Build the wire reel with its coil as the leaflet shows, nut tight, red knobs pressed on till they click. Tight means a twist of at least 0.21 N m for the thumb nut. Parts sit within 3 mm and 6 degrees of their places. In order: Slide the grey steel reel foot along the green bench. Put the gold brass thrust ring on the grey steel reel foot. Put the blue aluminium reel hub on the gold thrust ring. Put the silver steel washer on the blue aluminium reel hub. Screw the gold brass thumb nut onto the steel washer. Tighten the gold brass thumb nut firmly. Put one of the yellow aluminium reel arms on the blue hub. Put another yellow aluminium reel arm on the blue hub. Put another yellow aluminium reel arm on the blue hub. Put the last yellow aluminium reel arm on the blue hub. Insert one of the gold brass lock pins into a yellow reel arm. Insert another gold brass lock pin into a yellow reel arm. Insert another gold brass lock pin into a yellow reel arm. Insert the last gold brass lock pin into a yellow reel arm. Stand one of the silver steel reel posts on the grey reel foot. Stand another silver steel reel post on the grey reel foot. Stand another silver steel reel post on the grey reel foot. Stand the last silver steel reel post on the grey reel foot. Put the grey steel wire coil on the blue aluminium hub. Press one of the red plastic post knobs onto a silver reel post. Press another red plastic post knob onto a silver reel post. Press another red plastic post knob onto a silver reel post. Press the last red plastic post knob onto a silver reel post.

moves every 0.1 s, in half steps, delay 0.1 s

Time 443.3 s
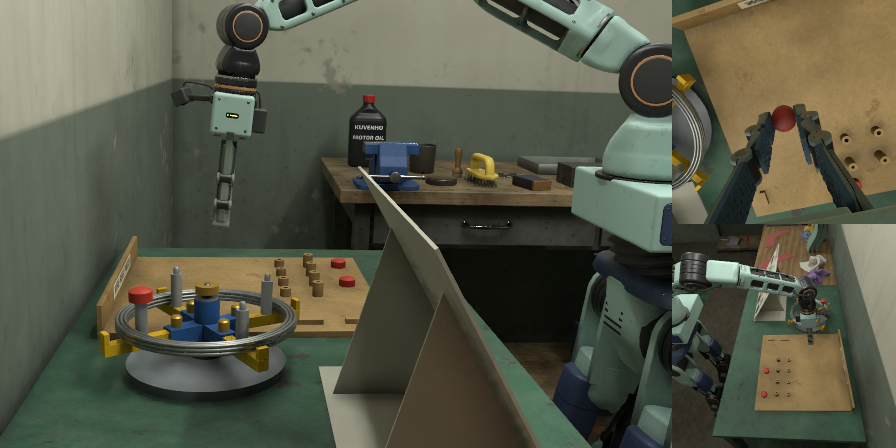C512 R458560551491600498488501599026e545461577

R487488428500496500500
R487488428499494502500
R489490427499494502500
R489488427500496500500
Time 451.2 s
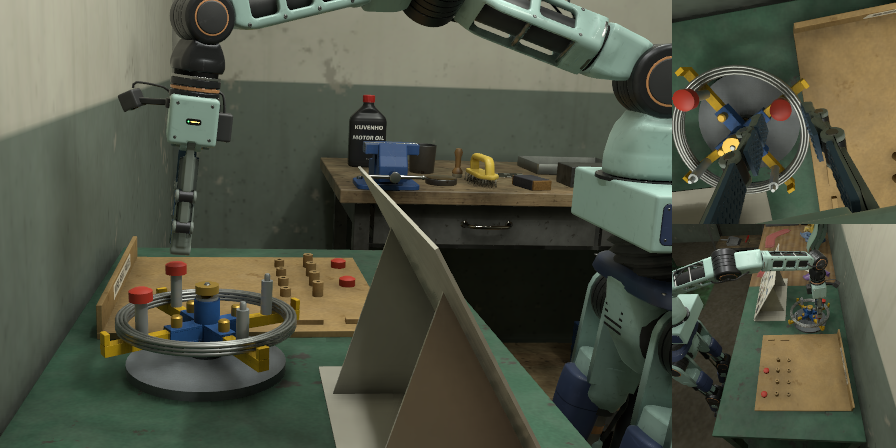C512 R451558510491600498479500598043e536473549

R532500562501506498500
R533504564501506498500
R534506562501506498500
R534506562501506498500e522470552
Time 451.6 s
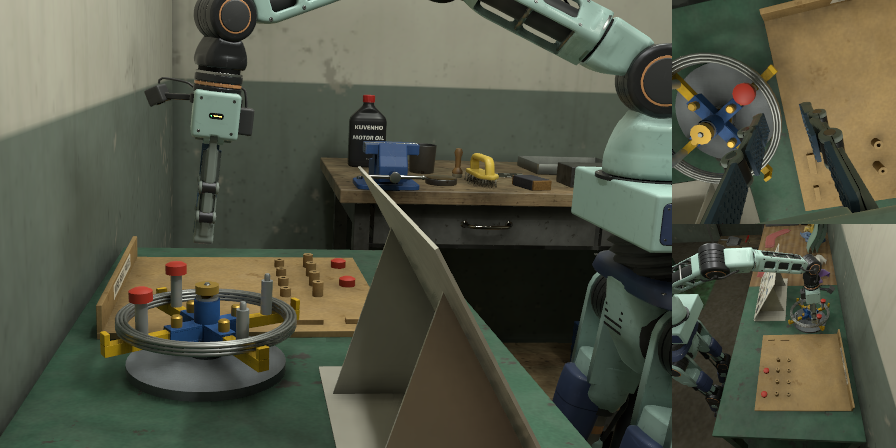C512 R457558522491600499483500598040e540463559

R534506562499506497500
R532508566499506497500
R534508567501506498500
R535506563501504498500
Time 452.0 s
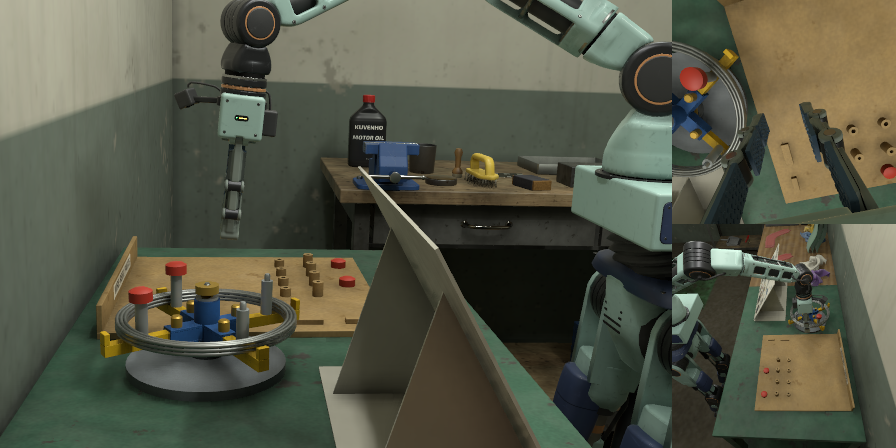C512 R465560536491600499487500599040e545457570

R535506563501506498500
R535508563501506498500
R538510562501506498500
R536510561501506498500
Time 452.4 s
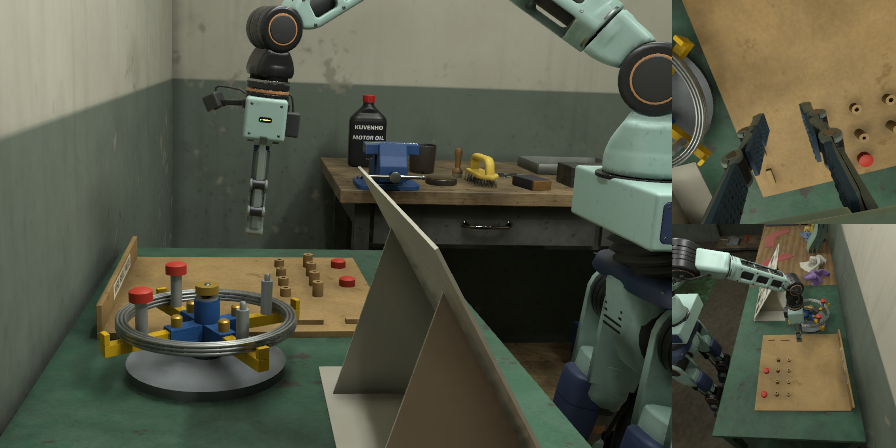C512 R473561550492600499491500600040e552451578

R536510561501506498500e528488535
R538510562501506498500
R540512562499506497500
R540512562499506497500
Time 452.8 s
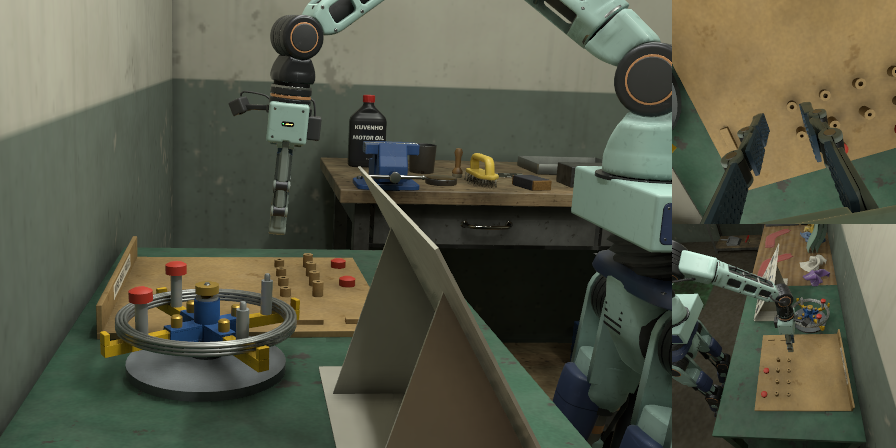C512 R481564563492600500496500600040e558448585

R540512562500508500500
R539510560500508500500
R539510560501506498500
R536510561501506498500
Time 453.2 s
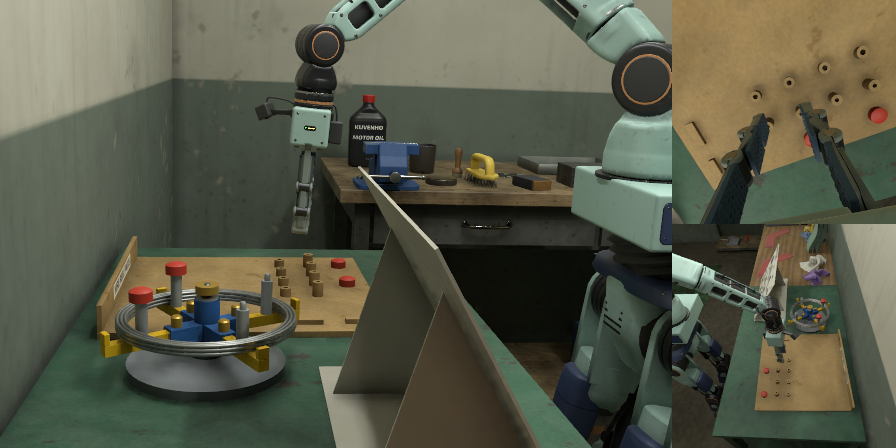C512 R490566577493600500502500600040e565445591

R539510560501506498500e528496529
R541510560501506498500
R540510562500506500500
R539512560500506500500
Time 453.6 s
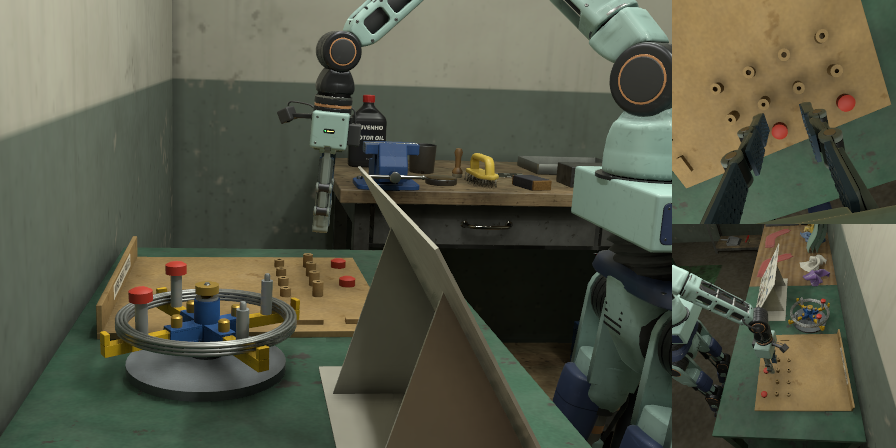C512 R497568588494600500505500600040e571444597

R532516555501506498500
R525524549501504498500
R515534541
R506538532500502500500
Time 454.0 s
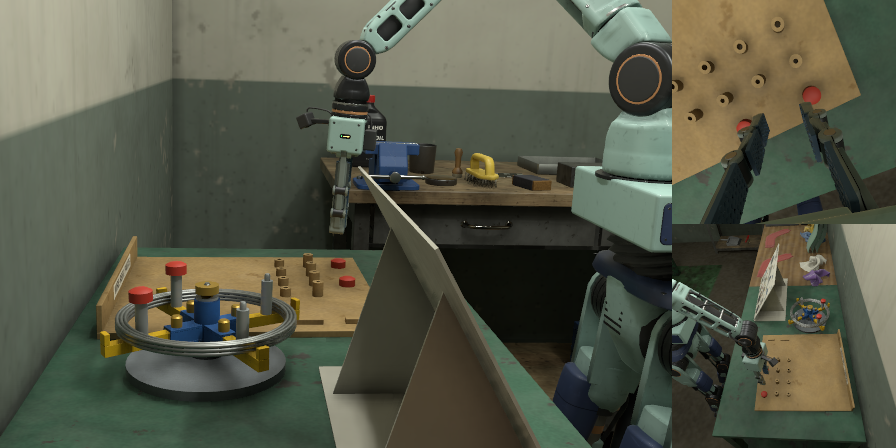C512 R505572602494600501510500600040e575444602

R499536523
R499530516
R498524512
R499516508
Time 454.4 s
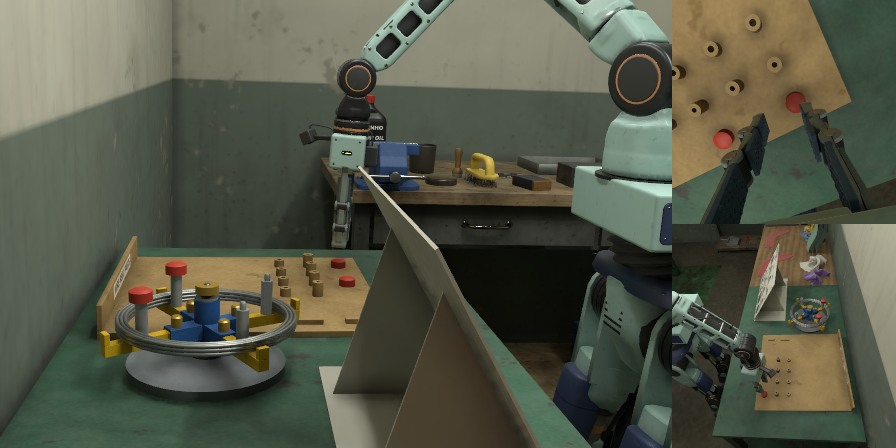C512 R506580608494600500511500599040e573449606

R501508504
hold
R500500500
hold
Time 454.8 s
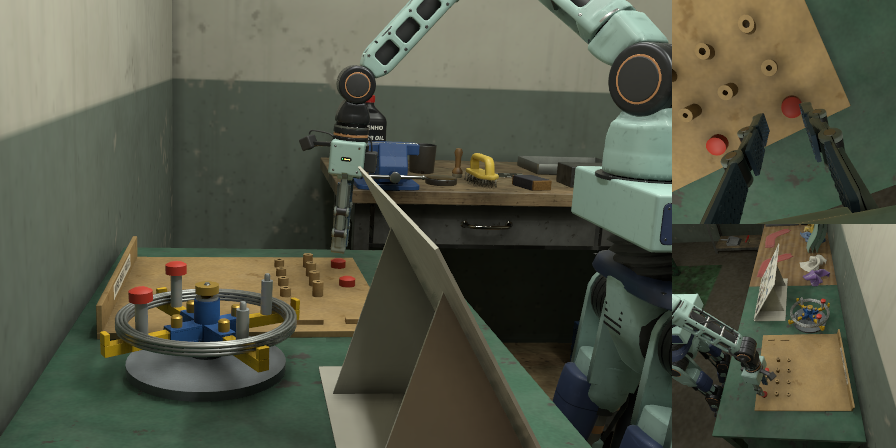C512 R506582609494600501511500599040e572450606

Re502504505
R499504502
R500508506
R500512506
R501514509500500500503
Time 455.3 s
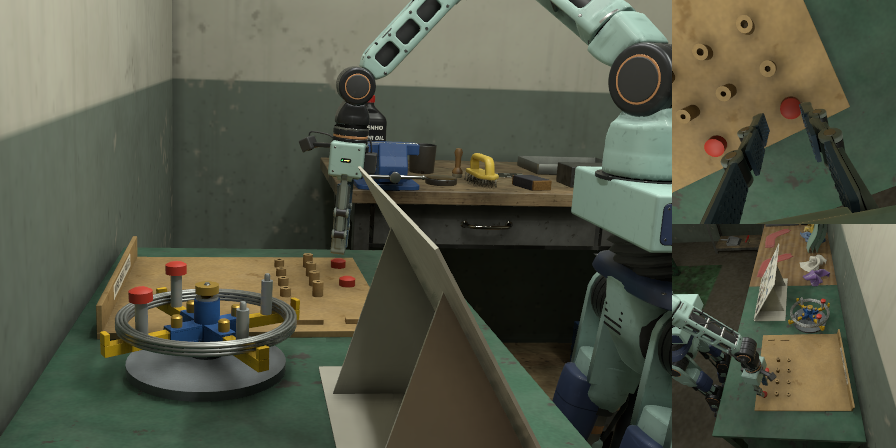C512 R505582609494600501511500599040e573451607

R501520511
R501524511
R498524506500500500495
R497520501
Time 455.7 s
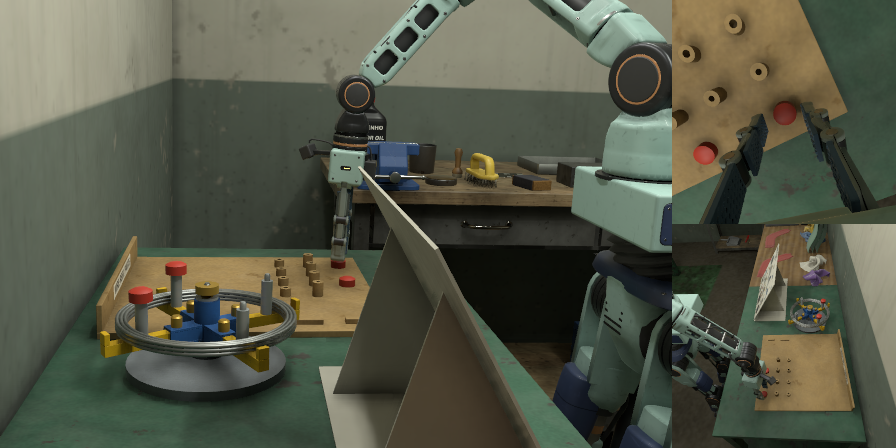C512 R506587612494600501511500599043e571454609

R498514499
R500510500
R500506500
hold
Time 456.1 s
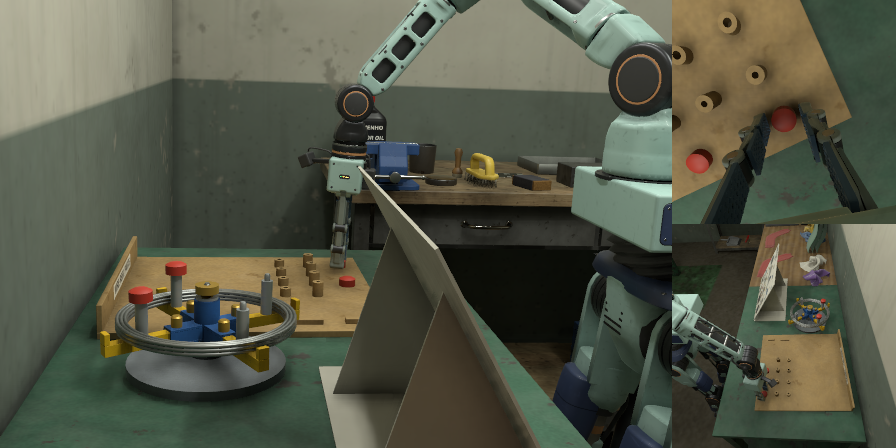C512 R505590612494600501511500599038e570456609

hold
R500500500500500500476
hold
hold
hold
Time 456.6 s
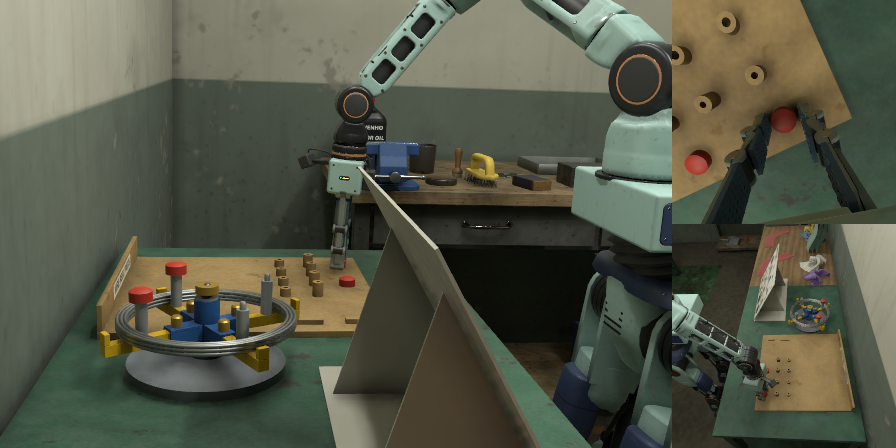C512 R505591612494600501511500599031e569456609

hold
hold
hold
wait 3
R500494500
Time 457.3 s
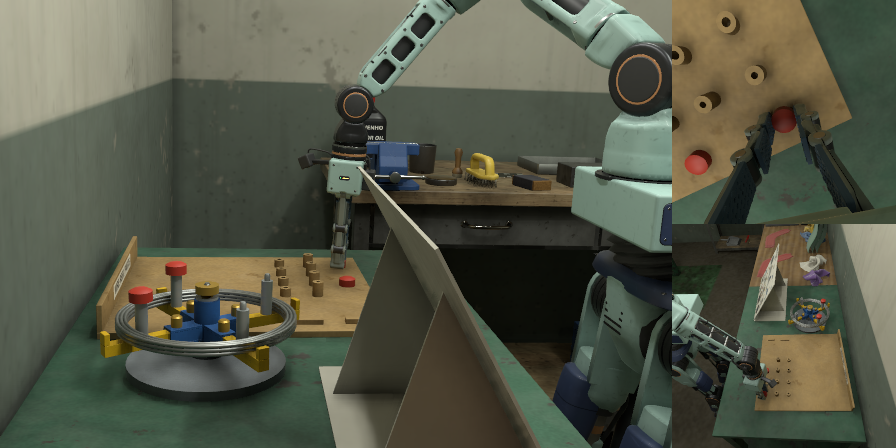C512 R505591612494600501511500599026e569456609

R500486500
R502478501
R502472501
R499464497
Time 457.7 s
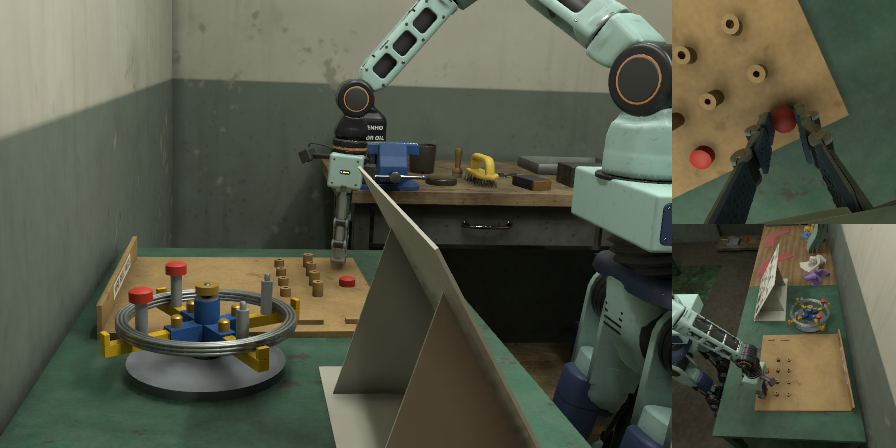C512 R505587612494600501511500599026e571455609

R495462490
R493464477500498500500
R490468463500496500500
R484472448500496500500e494486481
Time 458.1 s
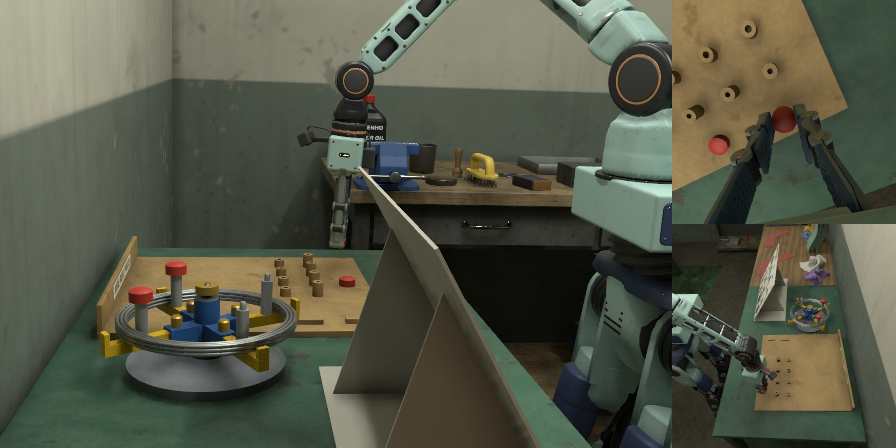C512 R504579608494600501510500600026e573450606

R478476435501494498500
R477480431501494498500
R477480431500494500500
R477480431498494499500
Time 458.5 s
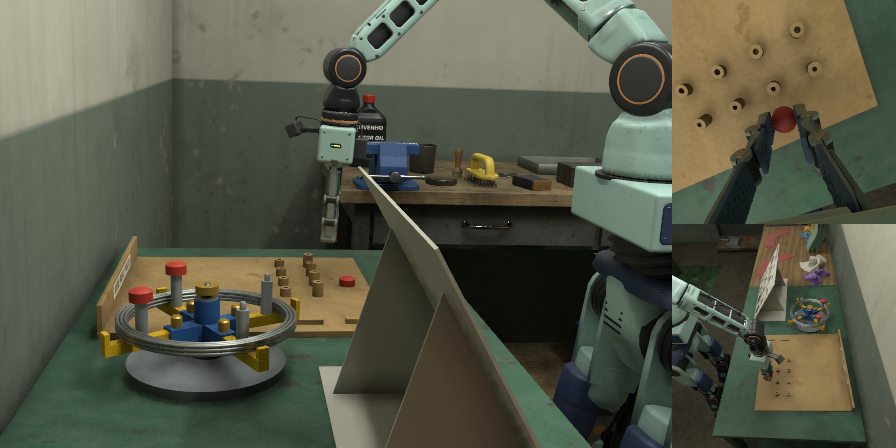C512 R500574594495600501506499600026e570447600

R478480433498494499500
R477478431
R477478431499496502500
R477478431499494502500e484496473
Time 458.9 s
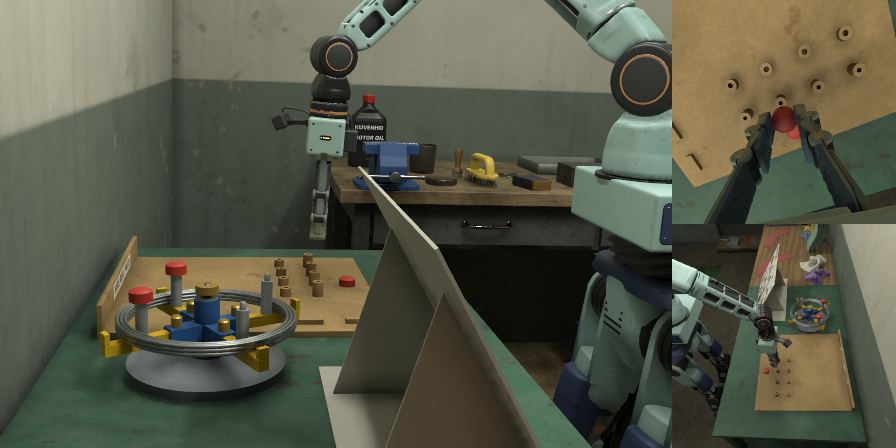C512 R495569579495600500502500600026e567444593

R477478431500494500500
R477478431500494500500
R478480429500494500500
R480480430500494500500
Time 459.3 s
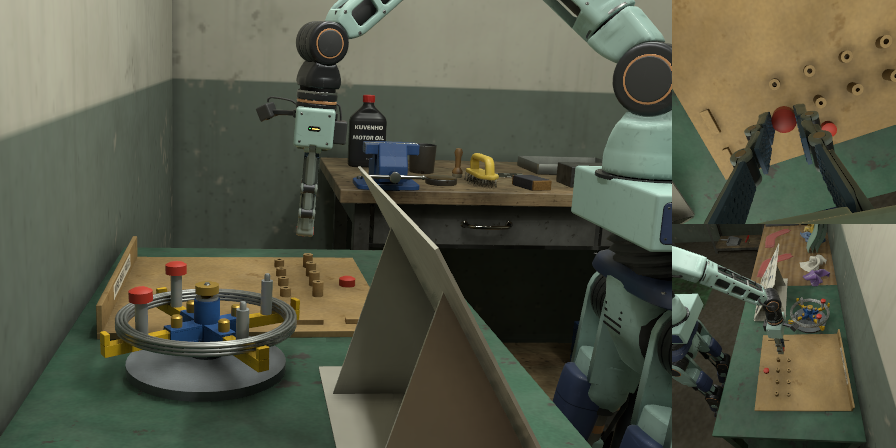C512 R490565564494600500498500600026e563443586

R480480430e482504473
R480484430500496500500
R482486428498496499500
R484488425497496501500
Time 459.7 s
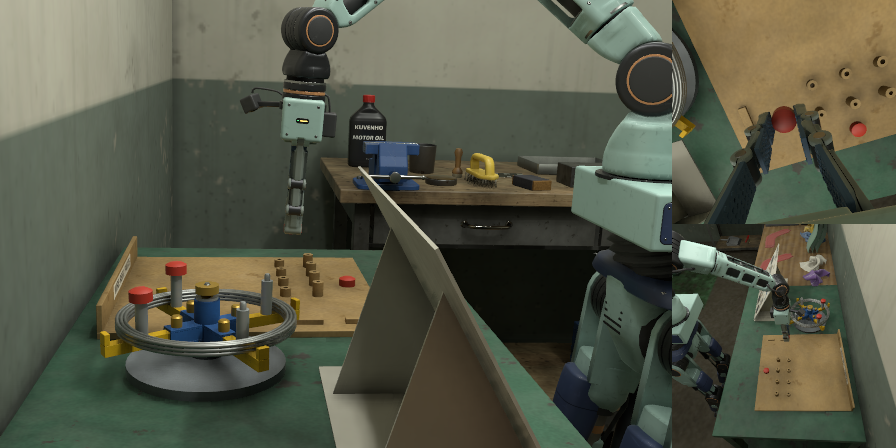C512 R486561549495600500494500600026e559444580

R482488428499496502500
R482486428500494500500
R484488429500494500500
R483488426
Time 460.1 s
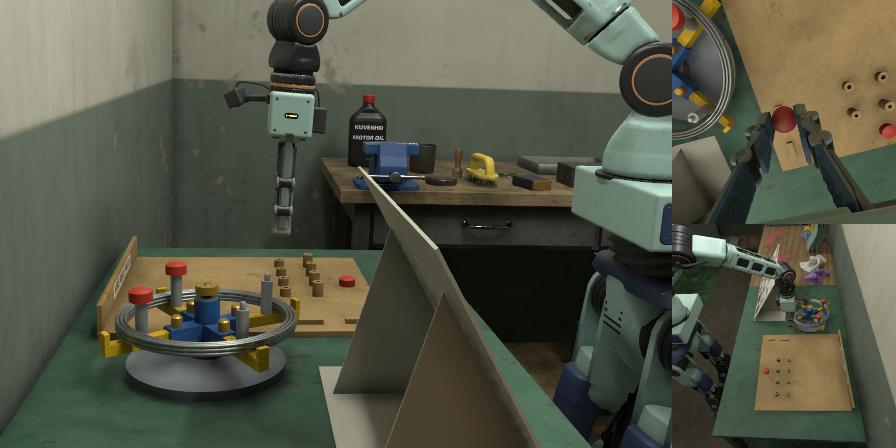C512 R482558533495600500490500600026e554446571

R483488426499496502500e478518465
R483488426
R483488426499496502500
R485490427500496500500
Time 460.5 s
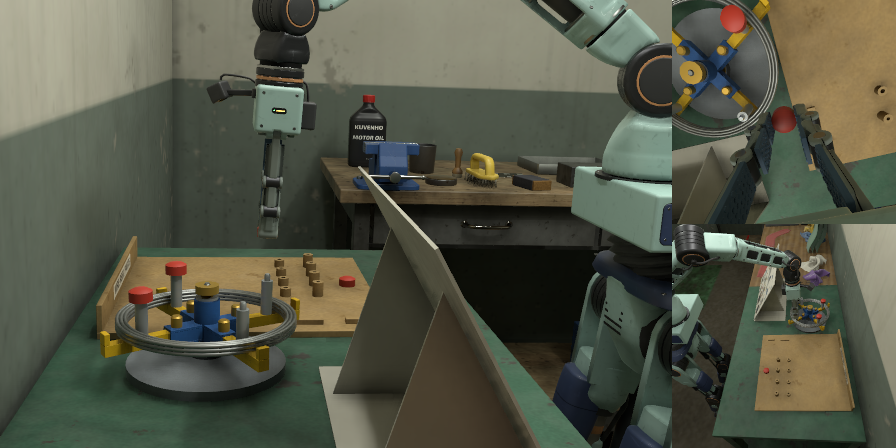C512 R478555517494600499488500599026e550449563

R487490426500496500500
R493494428
R497498429
R500500426
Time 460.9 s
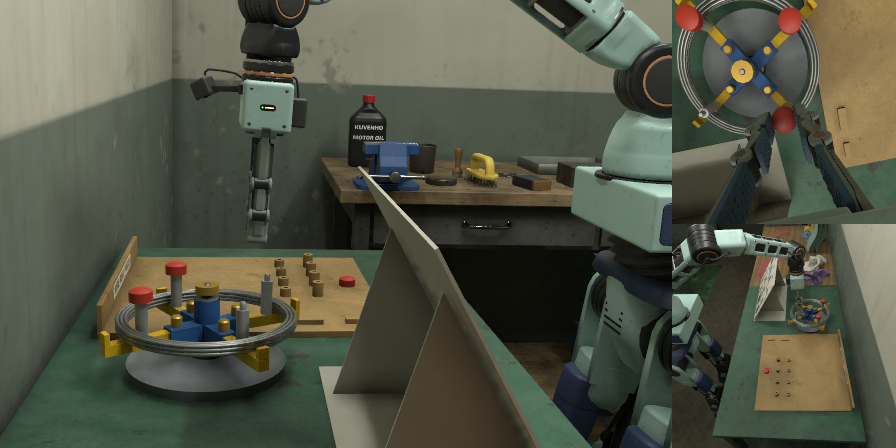C512 R476553501494600500486500599026e546453553

R501500424e487522458
R501498430
R501500435
R500502445
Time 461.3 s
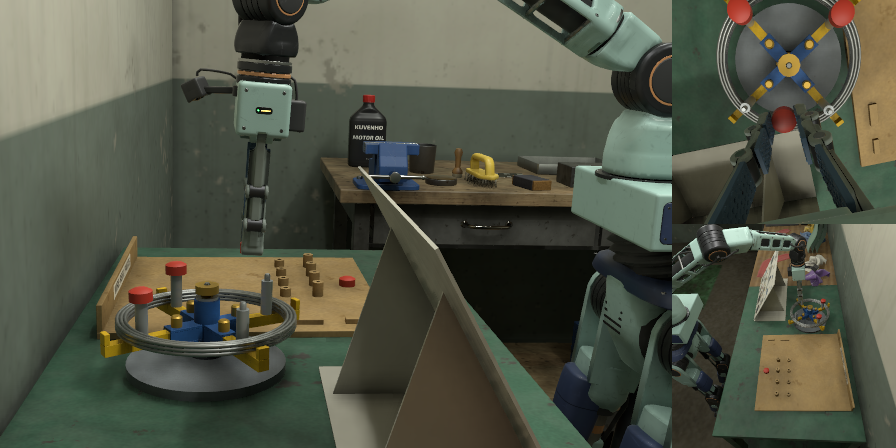C512 R476553485494600500486500599026e543457543

R499506453
R498506463
R500508470
R499508478
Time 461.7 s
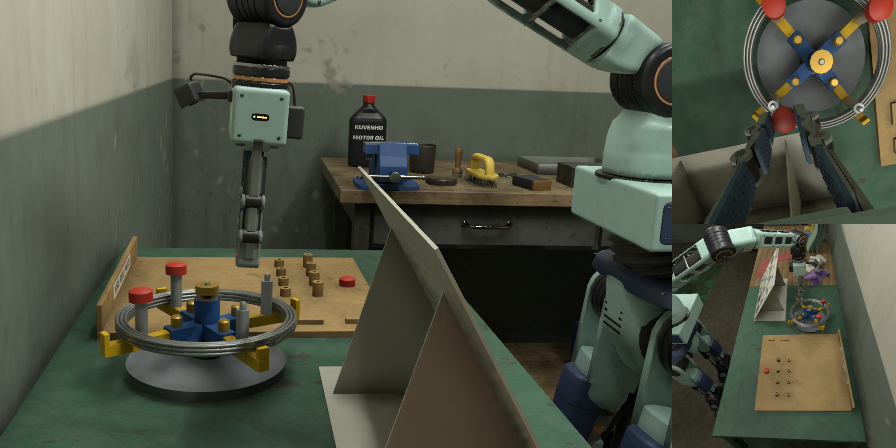C512 R476554475494600499486500599026e542462535

R496508486
R498504493
R499502497
hold
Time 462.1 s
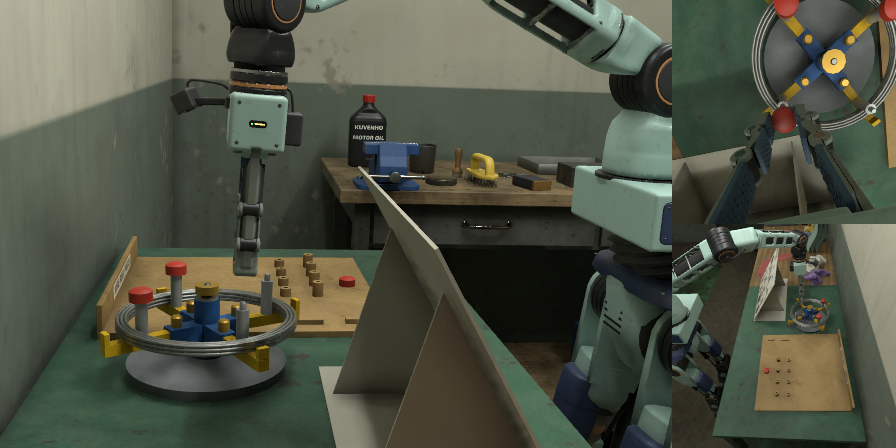C512 R476556473494600499486500599026e542464532

R500500500
hold
R501500498
R499504496
R499508497
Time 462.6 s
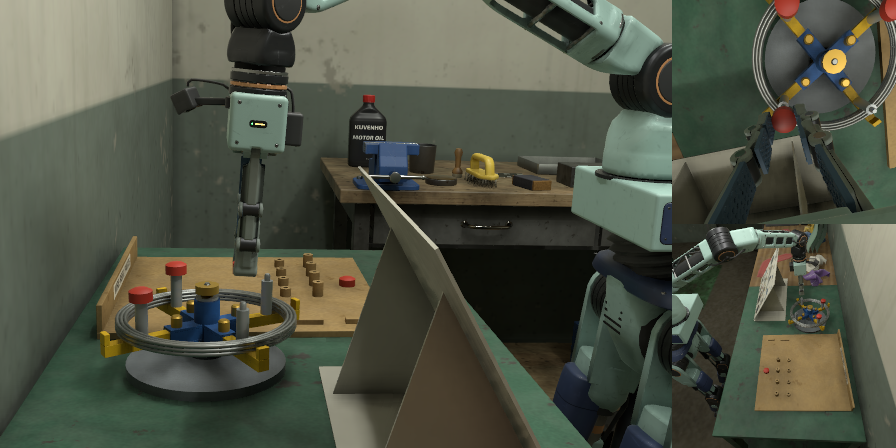C512 R476556472494600499486500599026e542464532

R498510499
R500508500
R501510498
R500510500
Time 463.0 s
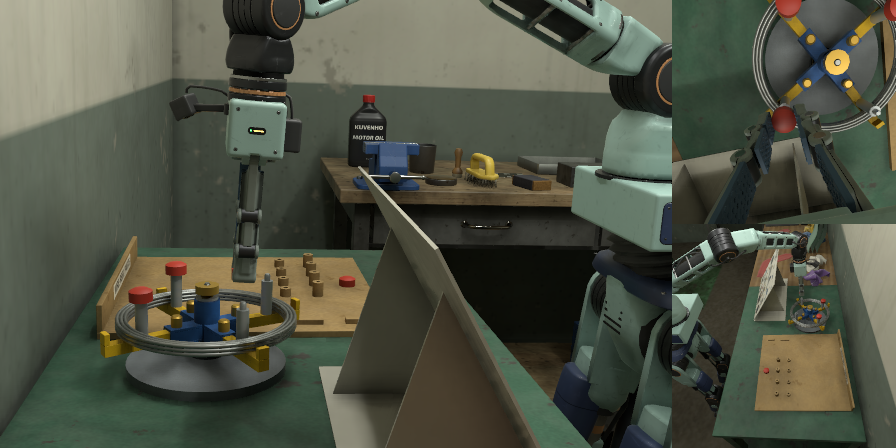C512 R476558472494600499486500599026e541465531

R500510500
R500510500
R500510500
R500510500
